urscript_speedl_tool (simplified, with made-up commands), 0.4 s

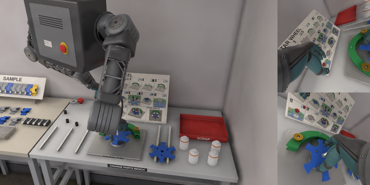R -115 808 1021, 1 100 -1, 63 1 78, 81, tips 15 -1 124, 24 96 125, 6 95 125, -10 43 55. L -214 719 1215, 0 100 0, -84 0 -54, 40, tips 15 -19 124, 24 -74 125, 7 -74 125, -10 -41 66. Base. Camera 860, 0 48 88, 100 0 0

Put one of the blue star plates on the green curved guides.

right: speedl(in_tool([0.000, -0.001, 0.012, 0.00, 0.00, 0.00]), a=5)
right: rq_move(78)
right: set_thumb([0.000, 0.000, 0.000])
right: set_index([0.000, 0.000, 0.000])
right: set_middle([0.000, 0.000, 0.000])
right: set_ring([0.000, 0.000, 0.000])
left: speedl(in_tool([0.000, 0.000, 0.000, 0.00, 0.00, 0.00]), a=5)
left: rq_move(150)
left: set_thumb([0.000, 0.000, 0.000])
left: set_index([0.000, 0.000, 0.000])
left: set_middle([0.000, 0.000, 0.000])
left: set_ring([0.000, 0.000, 0.000])
set_base([0.000, 0.000, 0.000])
